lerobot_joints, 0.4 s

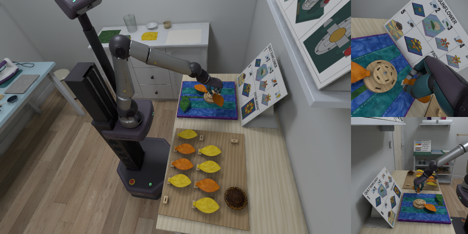R joints -37 14 -20 106 12 21 -15, 535 176 113, 6 -5 -100, 92 40 3, 4, tips 15 33 124, 16 59 125, 7 45 63, -10 43 56, -22 42 51. Torso joints 555. Base. Camera 514 -606 883, -18 60 -78, 98 16 -11
{"j1.pos": -36.6, "j2.pos": 14.0, "j3.pos": -20.0, "j4.pos": 106.5, "j5.pos": 11.8, "j6.pos": 21.4, "j7.pos": -15.2, "grip.pos": 4, "thumb_x.pos": 15.3, "thumb_y.pos": 32.9, "thumb_z.pos": 124.3, "index_x.pos": 15.7, "index_y.pos": 58.7, "index_z.pos": 125.5, "middle_x.pos": 6.9, "middle_y.pos": 45.3, "middle_z.pos": 63.0, "ring_x.pos": -10.2, "ring_y.pos": 43.4, "ring_z.pos": 56.3, "little_x.pos": -21.9, "little_y.pos": 41.9, "little_z.pos": 51.3, "t1.pos": 555.0, "forward.pos": 0.0, "left.pos": 0.0, "turn_left.pos": 0.0}

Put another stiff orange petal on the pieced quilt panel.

{"j1.pos": -43.8, "j2.pos": 19.0, "j3.pos": -25.2, "j4.pos": 108.0, "j5.pos": 9.0, "j6.pos": 15.6, "j7.pos": -6.0, "grip.pos": 0, "thumb_x.pos": 16.3, "thumb_y.pos": 38.9, "thumb_z.pos": 122.2, "index_x.pos": 16.7, "index_y.pos": 52.7, "index_z.pos": 123.5, "middle_x.pos": 6.9, "middle_y.pos": 44.3, "middle_z.pos": 64.0, "ring_x.pos": -10.7, "ring_y.pos": 42.9, "ring_z.pos": 56.6, "little_x.pos": -21.5, "little_y.pos": 41.9, "little_z.pos": 51.3, "t1.pos": 555.3, "forward.pos": -0.3, "left.pos": -0.2, "turn_left.pos": 0.0}
